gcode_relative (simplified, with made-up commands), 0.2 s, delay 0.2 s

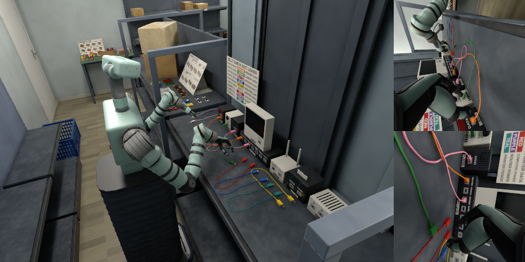R 490 -151 69, 26 -66 -70, 93 37 0, 18, tips 13 18 104, 13 60 105, 5 36 63. L 436 259 116, 67 17 -72, -25 97 0, 14, tips 13 -21 104, 13 -58 105, 5 -37 62. Base. Camera -10 -1087 882, 27 80 -53, 93 -36 -7

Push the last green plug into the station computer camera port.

T1 G91 G1 X0.9 Y-5.3 Z-12.8 A1.7 B0.5 C1.0 S17.9
T2 G91 G1 X0.0 Y0.0 Z0.0 A0.0 B0.0 C0.0 S14.6
